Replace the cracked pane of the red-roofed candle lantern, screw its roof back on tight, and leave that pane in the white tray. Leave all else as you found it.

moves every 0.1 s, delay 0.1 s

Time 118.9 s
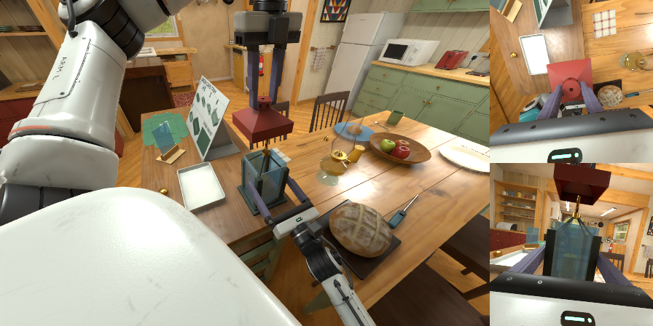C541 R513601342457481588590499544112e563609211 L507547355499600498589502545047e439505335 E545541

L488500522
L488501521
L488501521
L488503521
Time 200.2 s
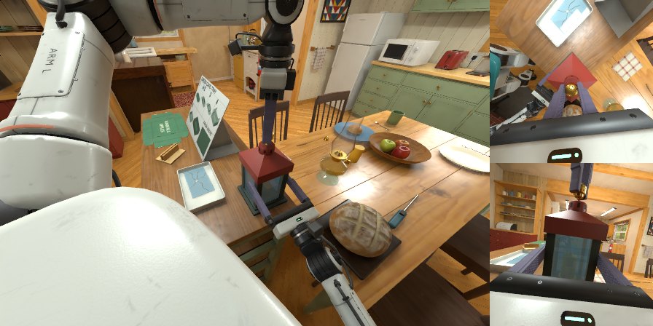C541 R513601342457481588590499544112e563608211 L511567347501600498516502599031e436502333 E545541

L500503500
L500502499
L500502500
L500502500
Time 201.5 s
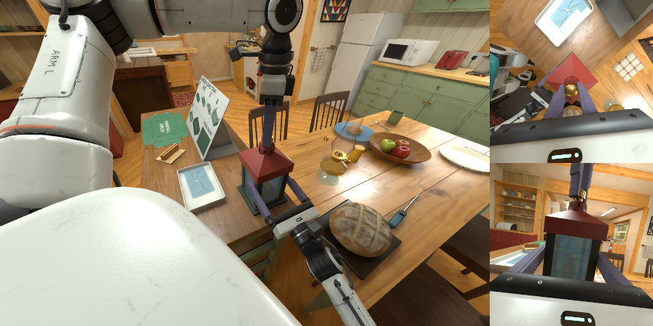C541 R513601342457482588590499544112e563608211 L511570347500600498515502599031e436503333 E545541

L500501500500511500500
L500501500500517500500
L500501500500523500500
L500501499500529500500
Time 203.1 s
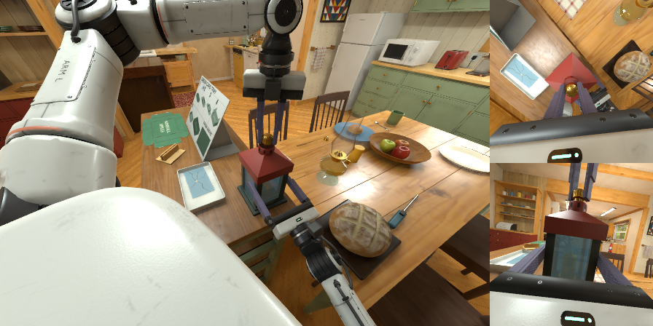C541 R513601342457481588590499544112e563609211 L511570346498600500598501479031e436508336 E545541

L498501499500536500500
L498501499500536500500e498498498
L498501499500536500500
L498501499500536500500
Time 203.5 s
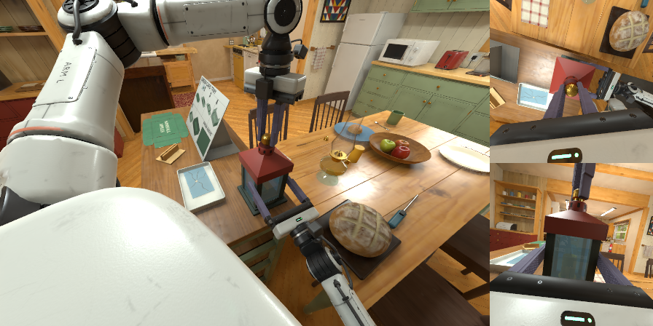C541 R513601342457482588590499544112e563609211 L511570345499600501572501431031e436508336 E545541

L498501499499536501500
L497501499500536501500e500498500
L497501499500536500500
L497501500500536501500
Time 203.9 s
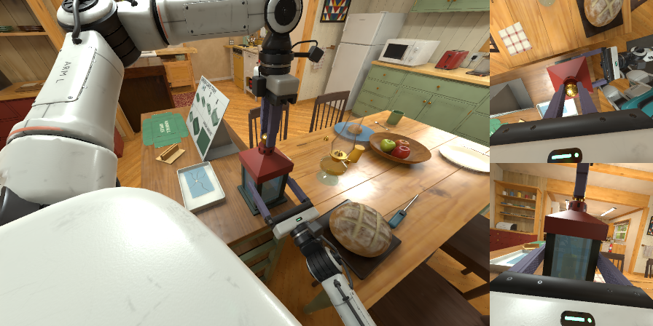C541 R513601342457481588590499544112e563609211 L510570345500600502525502403031e436508336 E545541

L497501500500535501500
L497501500500529501500
L497502500500523501500e500498499
L497502501500526501500
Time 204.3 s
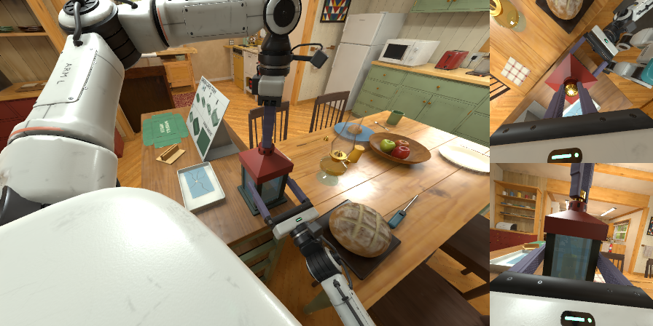C541 R513601342457481588590499544112e563609211 L510570345501600501475502403031e436509337 E545541

L497502501500533501500
L498502501501536501500
L498502501501536500500
L498502501500536500500e499496498
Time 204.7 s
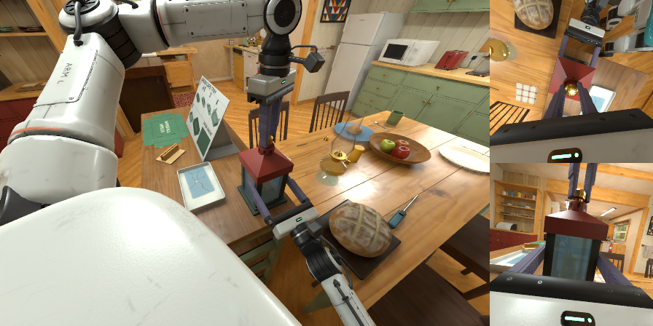C541 R513601343457481588590499544112e563609211 L510571346501600501434502425031e436509337 E545541

L498502501500536500500
L498502501501536500500
L498502502501536500500
L498502501501536500500e499500499
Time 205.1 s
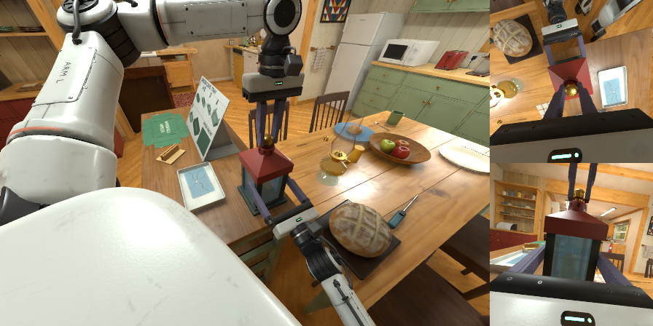C541 R513601342457481588590499544112e563609211 L509571346502600501404502471031e436509336 E545541

L498502501501535500500
L498501501500536500500
L499501501500535500500
L499501501500528500500
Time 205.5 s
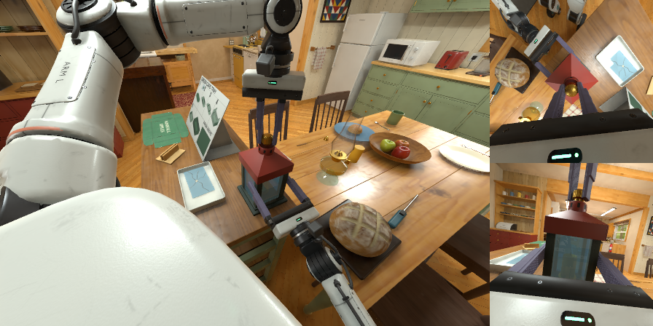C541 R513601342457481588590499544112e563608211 L510570347502600500403502526031e436509336 E545541

L499502501500523500500
L499501501500527500500e499494498
L499501501500532500500
L499501501500530500500
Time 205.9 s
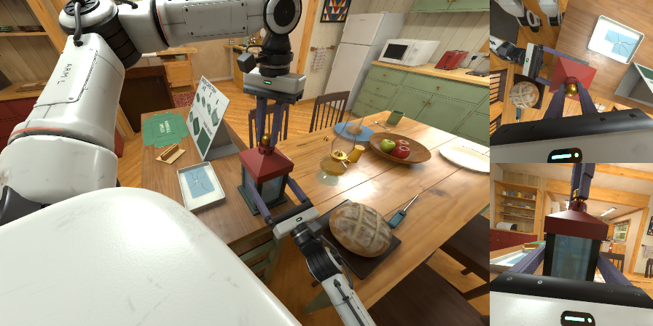C541 R513601342457481588590499544112e563609211 L510571347502600499423502564031e436508336 E545541

L499501501500525500500
L500501501500519500500
L500501501500513500500
L500501501500507500500
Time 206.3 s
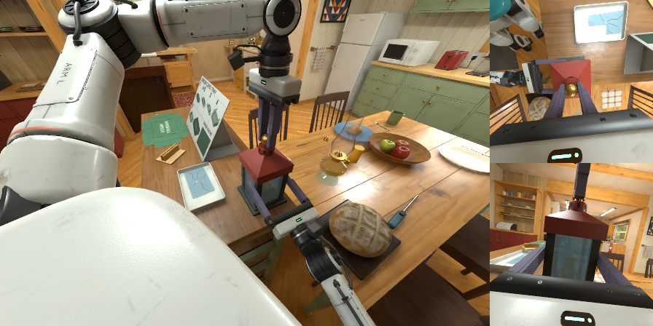C541 R513601342457481588590499544112e563609211 L510571347502600499453502588031e436509337 E545541

hold
hold
L500501501500499500515
L500501501500499500513
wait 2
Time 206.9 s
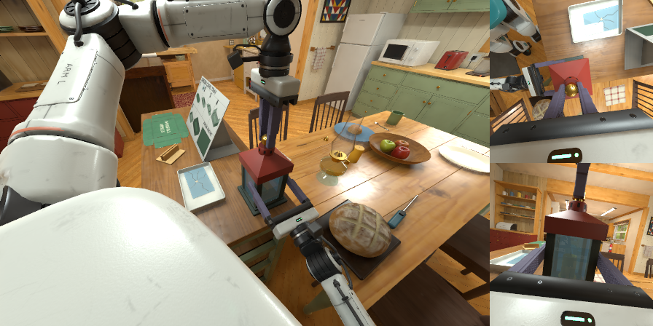C541 R513601343457481588590499544112e563609211 L510571347502600499459502591031e436509337 E545541

L500501501500500500500
hold
hold
L501500499
L501500499500498500500
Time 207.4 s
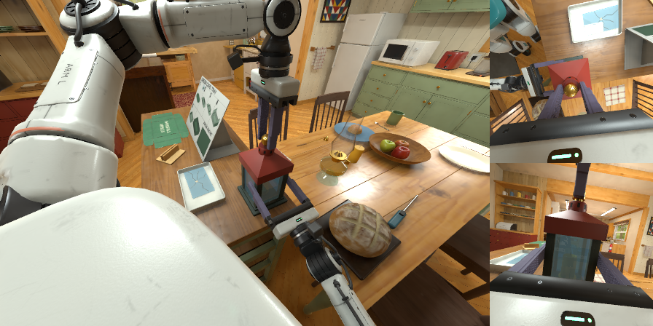C541 R513601342457481588590499544112e563609211 L510571348501600499459502591044e436509337 E545541

L500499499500491500500
L500499500500482500500
L500500500500469500500
L500501500500458500500
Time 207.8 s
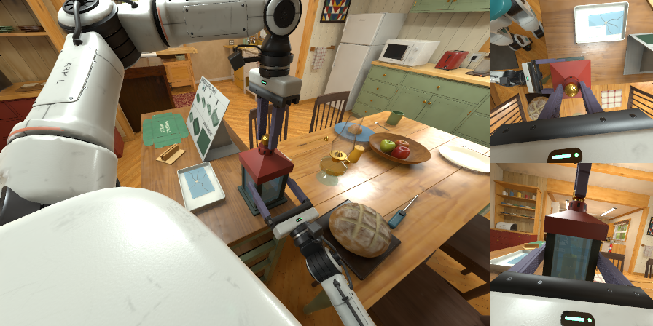C541 R513601342457481588590499544112e563609211 L510571347502600499446502584044e436508336 E545541

L500500500500452500500
L500500500500450500500e500495497
L500500500500450500500
L500500500500449500500
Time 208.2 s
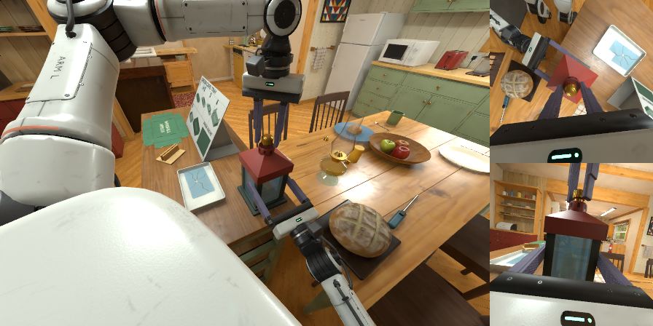C541 R513601342457481588590499544112e563609211 L510571347502600500405502530044e436506335 E545541

L500499500500449500500
L500500500500450500500
L500500500500450500500
L499500500499449500500
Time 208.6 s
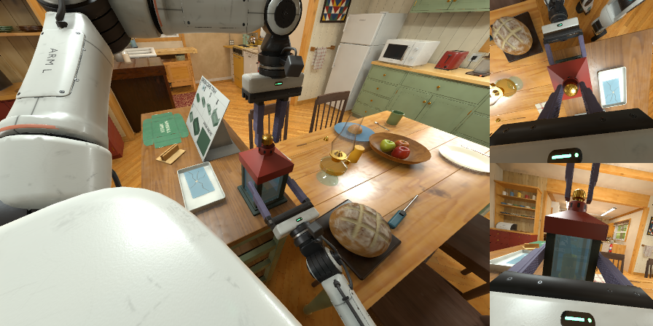C541 R513601342457481588590499544112e563609211 L509571346502600502411502454044e436502333 E545541

L499500500500449500500e501494496
L500500500500450500500
L500500500499450500500
L500500500500449500500
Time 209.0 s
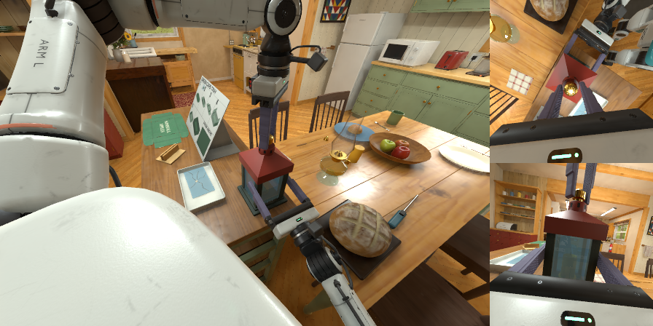C541 R513601342457481588590499544112e563609211 L509571345500600502469502405044e436498330 E545541

L500500500500450501500e503494496
L501500500500450500500e502498499
L501501500499449500500e500501501
L500500500499449500500e500500500
